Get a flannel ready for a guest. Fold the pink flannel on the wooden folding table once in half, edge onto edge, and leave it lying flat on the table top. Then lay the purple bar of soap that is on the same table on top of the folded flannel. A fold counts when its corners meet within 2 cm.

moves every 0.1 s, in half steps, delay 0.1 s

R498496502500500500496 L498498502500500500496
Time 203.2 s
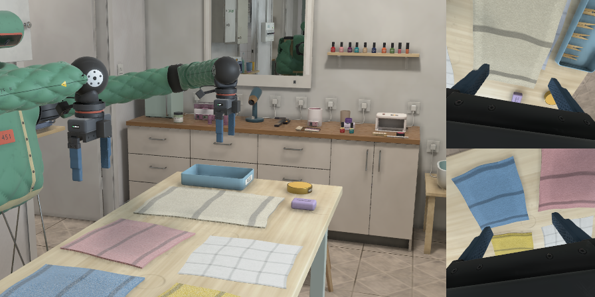C512 R426584559500600500531500595110e315546500 L502591697500600500532500595110e452552813

R496500506500496500500 L492500498500504500500
R492506512500490500495 L482504493500512500495
R487516524500482500500 L463510479500524500500
R481524537500474500496 L443518466500532500495
R475532545498470500500 L431524458500536500500
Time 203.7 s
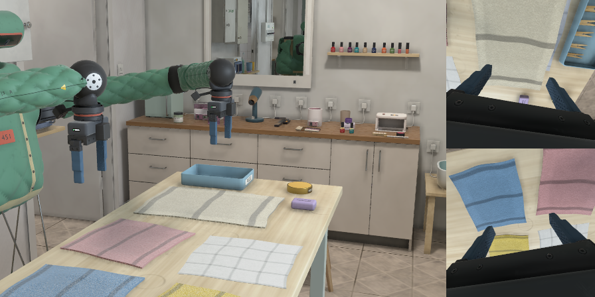C512 R424586562500600500522500598097e315547500 L496593694500600500544500590097e453553812

R475536547498468500496 L429524456500538500496e515508474
R475536547500468500500 L429526456500538500500
R475534547502470500496 L429526458500538500496
R475536547500468500500 L427528456498540500500
R477536545500468498495e516506502 L427528456498538500496
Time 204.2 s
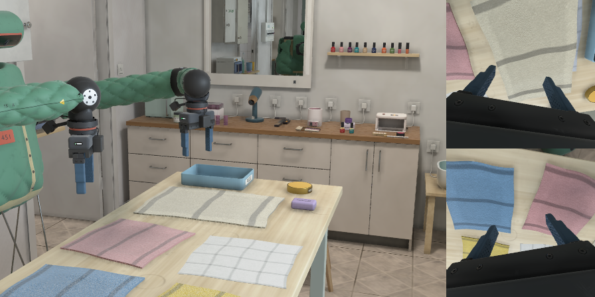C512 R417597574500600500493500600089e316550500 L478600681501600501572499569089e456555806

R477538545500468498500 L427528458500538500500
R475538545500470500496 L429530458500538500495
R477540545500470500500 L431530458500538500500e521514451
R479540545500468500497 L431530458500538500497e520514447
R477540543500468500500 L429532458500538500500e520518445
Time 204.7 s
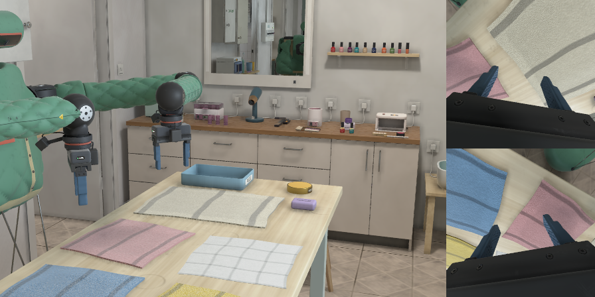C512 R412608585501600499464501593077e319552500 L459609669501600500592499540077e461558796

R477542541500468500500 L429534458498538500500e518520441
R479542541500470500500 L433534460498538500500
R479544541500470500500 L433536460500538500500
R481544539500468500500 L435540460500538500500
R483548535500468500500e530512505 L433544460500538500500
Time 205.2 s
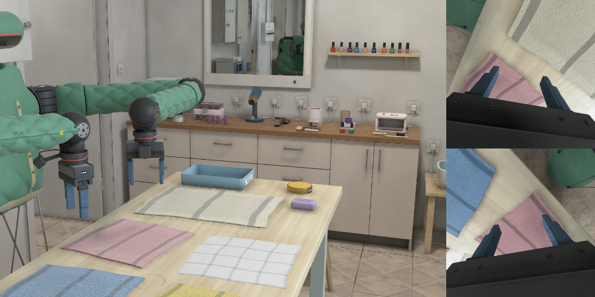C512 R406620596501600499438501579077e324556500 L441619657502600500600498505077e466562782

R485550530498470500500 L437548464500538500500
R485550528500470498500 L443552468500538500500
R487548524500468500500 L453554473500538500500
R492540514500468500500 L465548481498536500500
R496528508500474500500 L482536491498532500500e501522482
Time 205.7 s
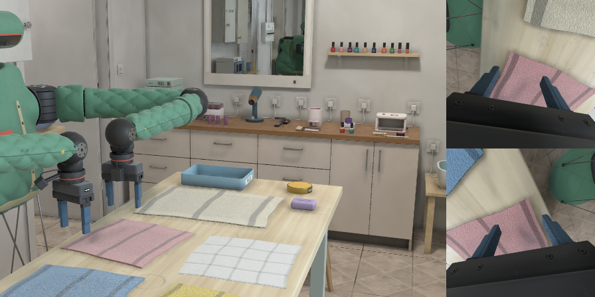C512 R402634602501600499418501557077e330561501 L426633647502600500595498469077e470570766

R498516506500480500500 L492524498500526500500
R498506504500488500500 L496510502500516500500
R498502502
L498498502
hold
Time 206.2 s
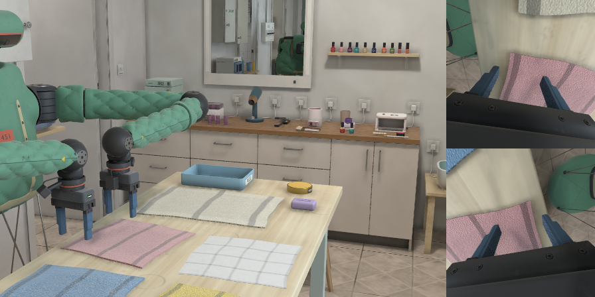C512 R402638603501600500411501546077e331563501 L425638646502600499589498454077e470573763

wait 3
R498494506 L498496504
hold
L498496504
hold
hold
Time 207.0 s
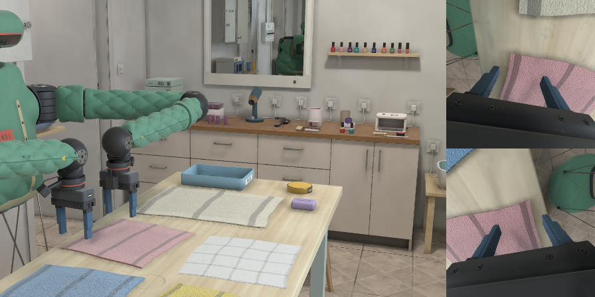C512 R402638603501600500411501546077e331563501 L424638647502600499589498454077e470573764

R500516498 L504516500
R502532496 L508532498
R502534498 L506534498500502500500
R502522502 L500522502
R498514502 L498514504
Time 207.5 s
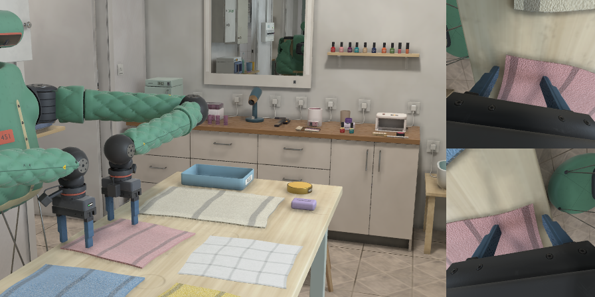C512 R403644602501600500411501546077e331566501 L426644646501600499589499454077e470576763

R498508502498500498487 L498508502500500500487
R502506500 L502508500
R508506498500500502475 L508506498500500502475
R512504496 L510506496
R510504496502500504490 L512506496502500502490
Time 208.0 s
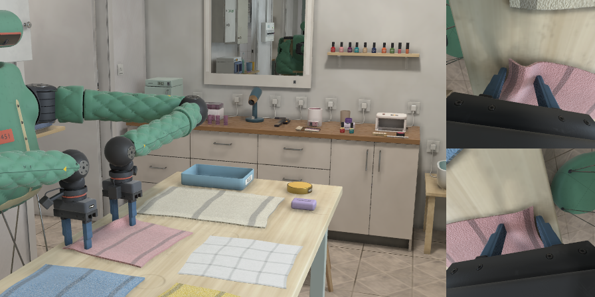C512 R404645602503600498411503546052e332567501 L427645645502600498588497453052e470577763

R512506494502500502490e506498502 L512506496502498502490
R512506494500500502490 L510506498500498502490
R512506494500500502490 L512508496500500502490
R512506496500500502490 L512508496502500502490
R510506494500500502490 L514508496502500502490
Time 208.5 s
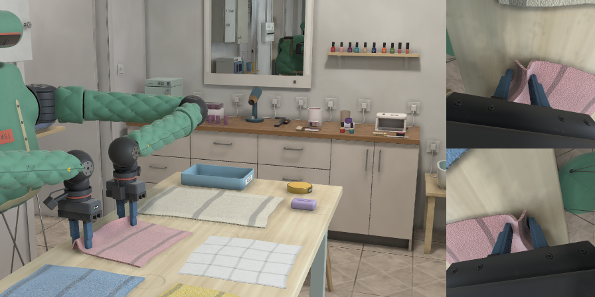C512 R408645600503600499411503546025e333565502 L430645643503600498589497454022e470577763

R510506494500502502490 L512508496500500502490
R510506496502502502490 L512508496500500502490
R508506498500500502493 L508508500500500502495
R504506498500500502495 L504508500500500500495
L502508502
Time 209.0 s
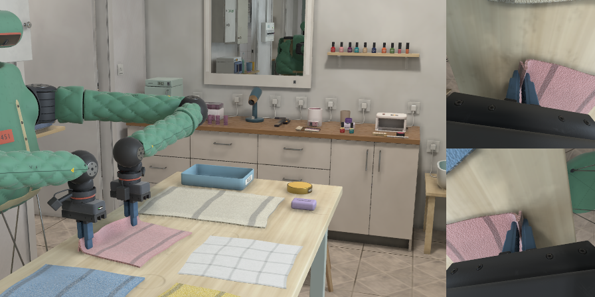C512 R410645599502600499411502546006e333565502 L433645642501600499589498454006e470578762

hold
hold
R494494504500500502490 L496494504502500502490e502494500
R492478504502500504500 L494480506502500504500
R502460500504500508500 L504462500504500508500
R518444491504500510500e508474502 L520444493506500510500
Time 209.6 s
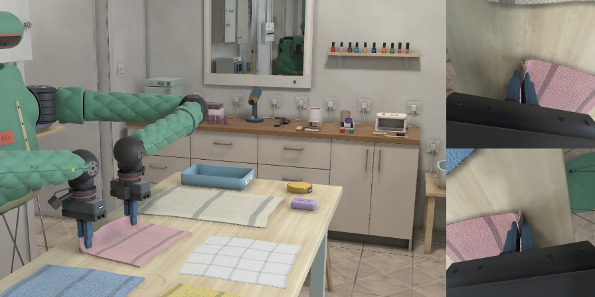C512 R410643599501600500411500546005e333565502 L433644642500600500589500454005e470576762

R531442483506500516500e520474505 L534442487508500514500
R539450477511500520500e524484507 L543450483509500520500
R549462468513500522500e532488511 L555462478511500522500
R553480466511500522500 L557480476513500522500
R557496466511500522500 L559496472513500522500
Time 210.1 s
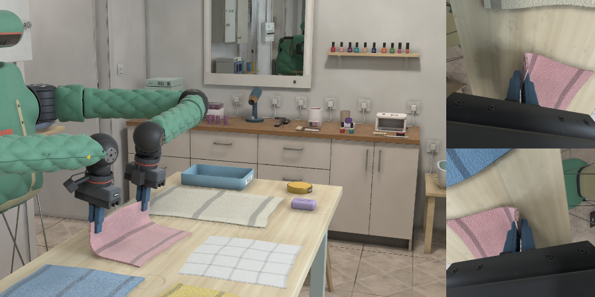C512 R419631593486599508412484546005e336560503 L443631638485599507587516454005e470571759

R555516468509500522500 L557516474513500520500
R551530470509500522500 L553532476513500520500
R541540475509500522500 L545540481513500520500
R531540481509500518500 L536540485510500516500e497536452
R522534487506500514531 L524534491506500512531e497526462
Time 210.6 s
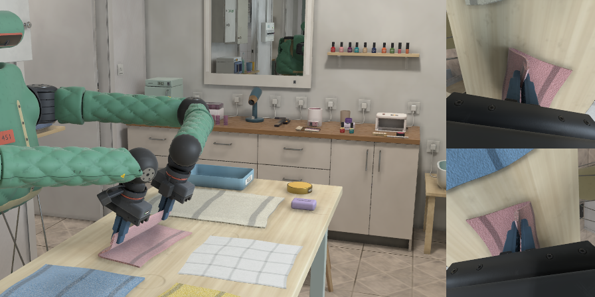C512 R434636585467593518418462543005e348564507 L458636630466592517582538457005e471577747

R510520492 L512520498504500506500
R500508498 L504508504
R498500500
hold
hold
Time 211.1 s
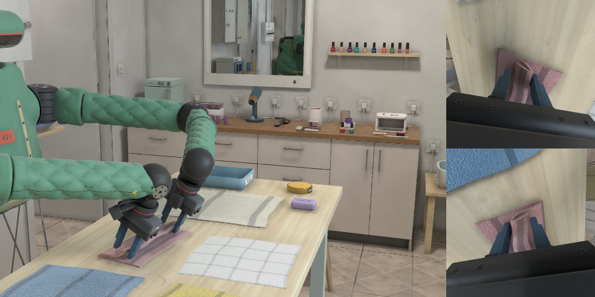C512 R437641583461590521420456542036e351566508 L461641628461590520580544459036e470580743

hold
hold
hold
R506486498 L506486498
R516470492e520488509 L518470491
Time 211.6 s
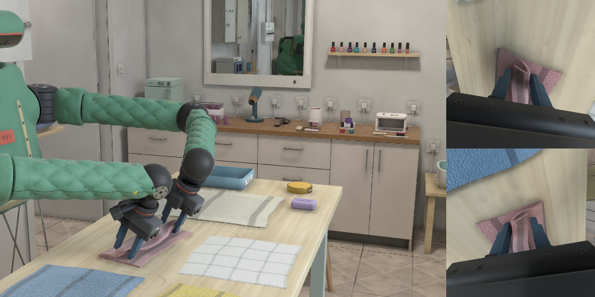C512 R438641583461590521420456542036e351566508 L461641628461590520580544459036e470580743

R532444485498500496500 L531444483498506498500
R541424477494500490500 L543426483494514498503
R525414463492500484500 L560426498492522496500e499466478
R498420450489500480511 L571442522492528496509e502460492
R474430439487500478500e439476478 L579460542490530496500e498446506
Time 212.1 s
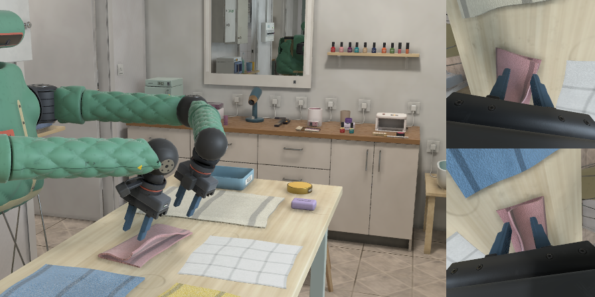C512 R445624575469594517417465544036e351559508 L474626626465591521574541447045e470573739

R458444431487500478524e423484476 L586478551490530496508e503460520
R450450427487500478500e413490475 L592484557490530494500e501482522
R446460428487500480513e411500477 L590496559490530494507e499502526
R454466437489500480500e421504482 L590496559490530494500e499504524
R464474451489500480512e434506488 L590498561490532496508e503506518
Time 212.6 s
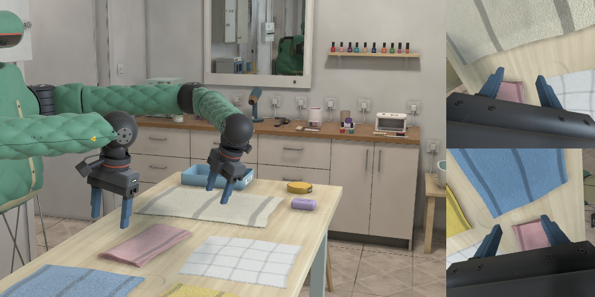C512 R433611556489599506412487546073e327554501 L497621640474594521558532425060e471563748

R475480469489500482500 L590498561490532496500e499506522
R485488482492500488500 L586500559490530494507e499506520
L586500559490530494500e498506516
R498496500 L586502559490530494508e500508510
L590502561488532494500e500510512
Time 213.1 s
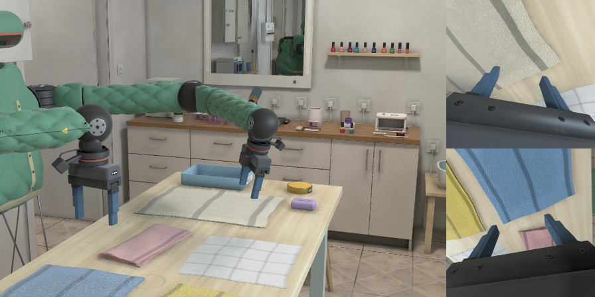C512 R429608549500600500412500547085e313555498 L521622656484597518534523409083e470563758

L584502557490532496506e498512508
L584504561490530496500e500516504
R496496502 L582508558490530494500e500514500
L584512559490530494500
R498498502 L582516558490530494500
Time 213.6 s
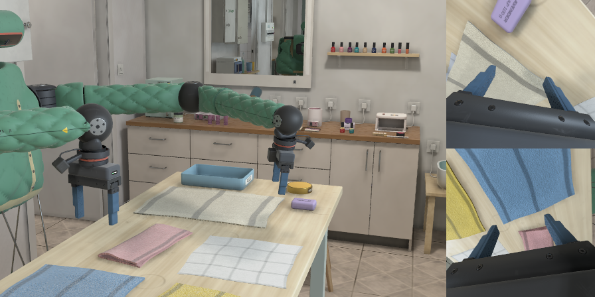C512 R429608549500600500412500547085e313555498 L545624672492599512507513401089e470564765

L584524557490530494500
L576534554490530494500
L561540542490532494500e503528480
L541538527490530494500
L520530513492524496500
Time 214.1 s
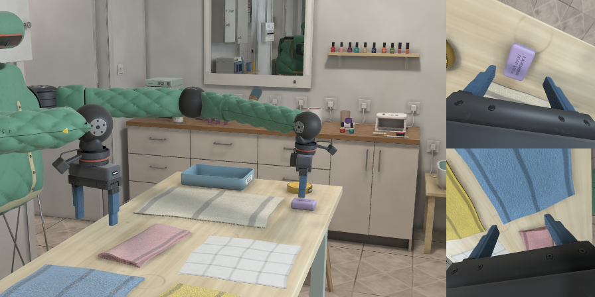C512 R429608549500600500412500547085e313556498 L565633685498600504479504402089e469569767

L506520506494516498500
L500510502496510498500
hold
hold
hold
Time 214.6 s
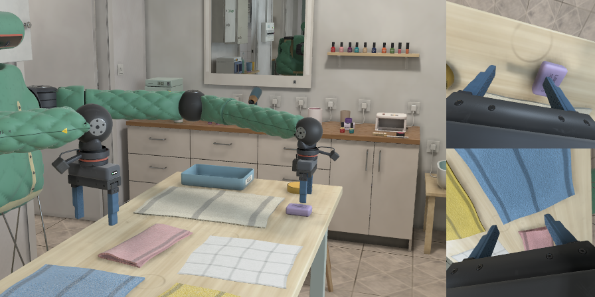C512 R429608549500600500412500547085e312556498 L567637686500600500468500405089e469572768

hold
L490496486
L481494467
L470492447500502500500
L464494433e504504446
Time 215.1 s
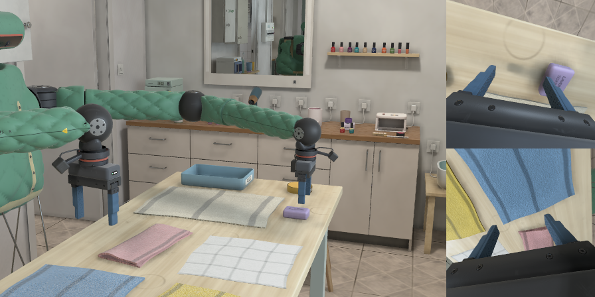C512 R429608549500600500412500547085e312556498 L564636681500600500468500405089e469572767

L466512439500502500500
L475530455
L485540476
L494536496500502500460
L498538508502502500460
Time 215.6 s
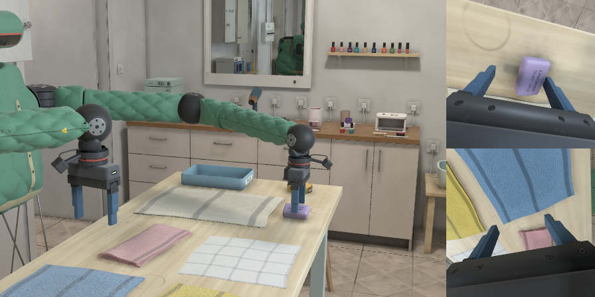C512 R429608549500600500412500547085e313555498 L558639667500600499467499406089e470574761

R504498504 L500532510504500500460
L500500504502500500460
R494494502 L496490504502500500460
R492494502500500498500 L496490504500500498460
hold
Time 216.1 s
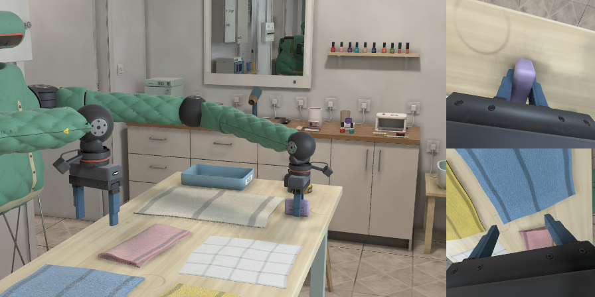C512 R429608549500600500412500547085e313555498 L558645668500600500466500406026e470576760

L498496504500500500500
hold
R500498502
hold
hold
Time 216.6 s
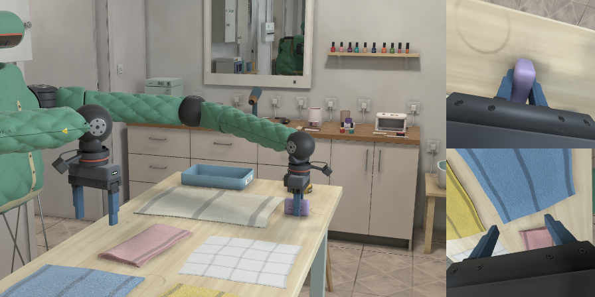C512 R429608549500600500412500547085e312556498 L558645669500600500466500406026e470576760

hold
hold
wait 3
L496498502
L496500502
L498502502
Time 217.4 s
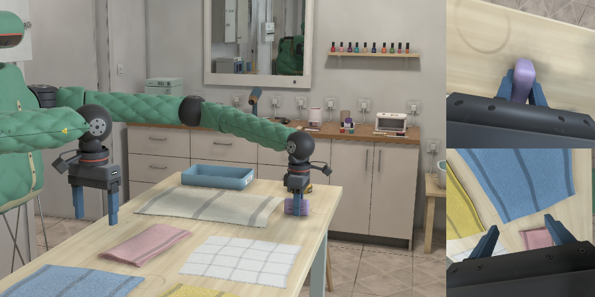C512 R429608549500600500412500547085e312556498 L558644668500600500466500406026e470576761

L500500502500500500540
L498500502500500500540
L498500502500500500540
L498498502500500500540
L498496502500500500540
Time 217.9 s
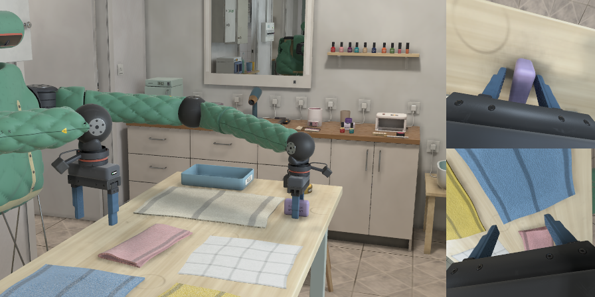C512 R429608549500600500412500547085e312556498 L558645668500600501466500406064e470577760

L498496502498500498540
L498496502498500498519
L498498504500500500500
L498496504500498500500
L498486502498486494500
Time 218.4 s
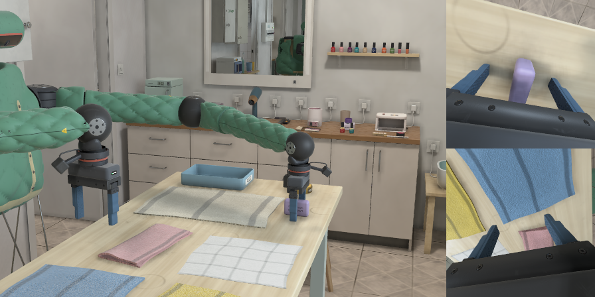C512 R429608549500600500412500547085e312556498 L558645668500600500466500406110e470577761

L498474504496472486500e500490506
L498462506495466482500
L498454504497464482500
L496460504498466484500
L498470502500466484500
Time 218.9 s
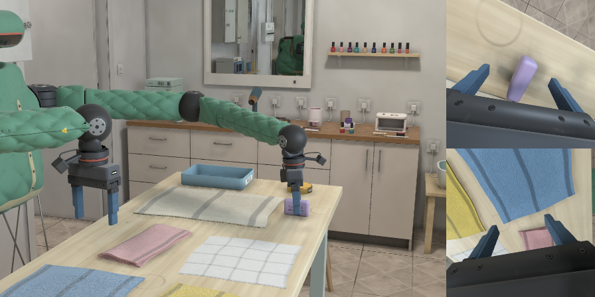C512 R429608549500600500412500547085e312555498 L558638669512599499490500401110e469572767

L500484504501466482500
L498492502501466482500
L498496504502466484500e503496480
L498496504504466484500
L498496502505466482500
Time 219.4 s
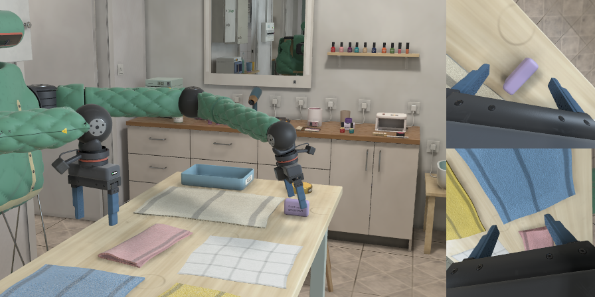C512 R429608549500600500412500547085e312555498 L558635669527596506522500402110e469569769

L498498502505466482500
L500498502508466484500
L498496502510466486500
L498496502510466486500
L498498504510466486500e504498442
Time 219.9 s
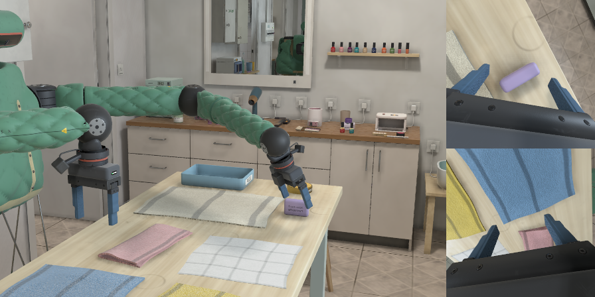C512 R429608549500600500412500547085e312555498 L558634669537590523552500414110e470567764

L498498504512464486500
L498494504512464488500
L498494502512466488500
L498498502514466488500
L498498504514466490500
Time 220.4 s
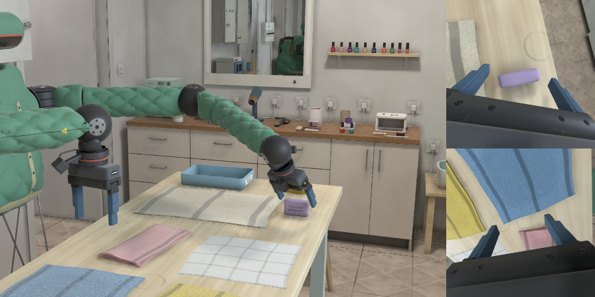C512 R429608549500600500412500547085e312556498 L558634669536582544577500436110e471566752

L498496502516466492500
L498498504516466492500
L496498502514468494500
L496498502510480496500
hold
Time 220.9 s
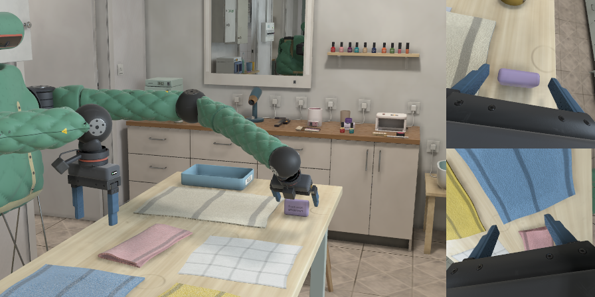C512 R429608549500600500412500547085e313556498 L558634669525572565593500463110e470569736

L498496504
hold
L498498502
L498510502
L498520504500498500500
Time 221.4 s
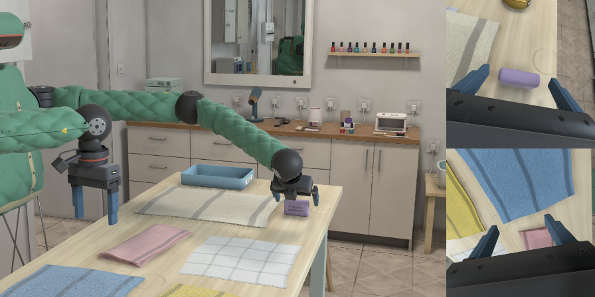C512 R429608549500600500412500547085e312556498 L558634669524571567594500466110e470569734

L498524504
L498518504e495516470
L496510504e497514470
hold
hold
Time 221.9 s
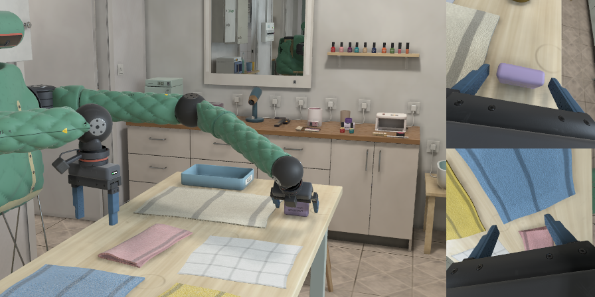C512 R429608549500600500411500547085e313555498 L558639669523571567594500467110e470571733

L498496502500500500460
L498496502500500500460
L498498502500500500460
L498498504498500500460
L498498504498500500490
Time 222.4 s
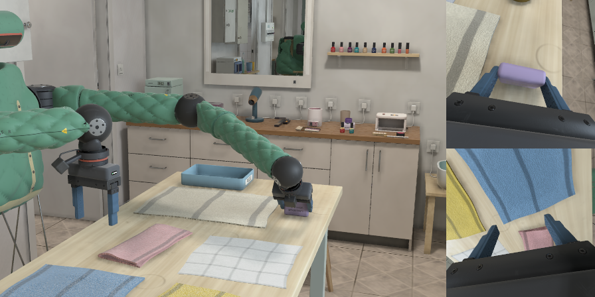C512 R429608549500600500412500547085e313555498 L558640669523570567594500467076e470571733

L498498504500500500490
L498498502500500500490
hold
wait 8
L498500502
hold
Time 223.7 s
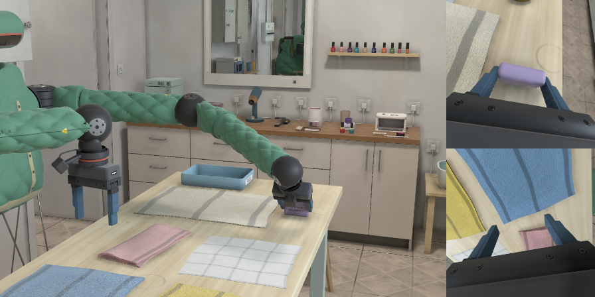C512 R429608549500600500412500547085e313555498 L558640670523571567594500467076e470571733

hold
L496488502
L490476498496498500500
L474458489486492502500
L453450477476484507500
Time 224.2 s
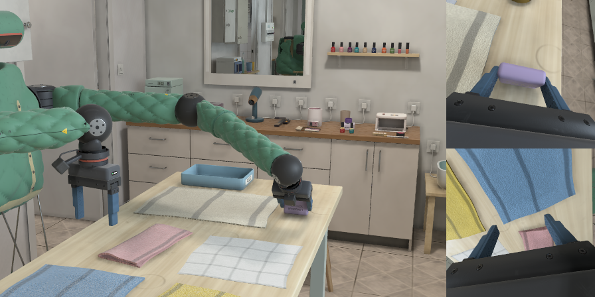C512 R429608549500600500412500547085e313556498 L557638669523571566595500467076e470570734

Re514500502 L439454470472480509500e500490504
L433466466470478509500e500480500
L429474462470476507500e500486504
L427480462470476507500e500492510
L427484462470476505500e500494514
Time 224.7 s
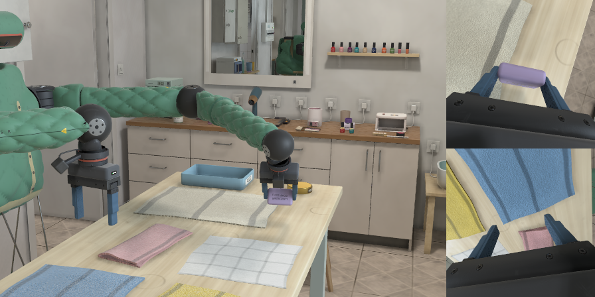C512 R429608549500600500412500547085e312556498 L541628660508587549599499485076e471565742

L427486460468476503500e501502520
L427490460468476501500e501516524
L427490460470476501500
L425492460470474499500
L427494460470474499500
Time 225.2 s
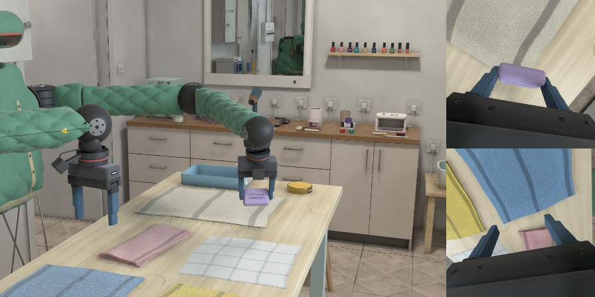C512 R429608549500600500412500547085e312555498 L522626649499597524600499506076e471564752

L425496460470474497500
L425496460472474495500
L425496460472476495500
L427498462472476493500
L427498460472474491500
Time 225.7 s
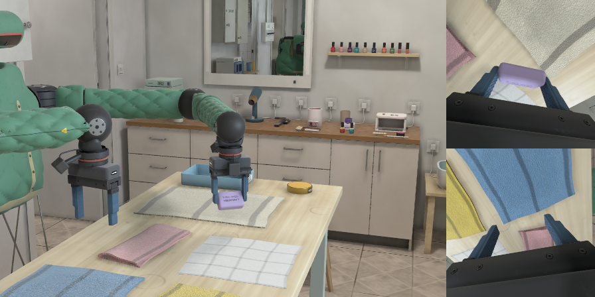C512 R429608549500600500412500547085e312555498 L503625637501600498596500529076e470571762

L427500460474474491500
L427500460476474489500
L427500460476474487500
L427502462476474487500
L427504462476474485500
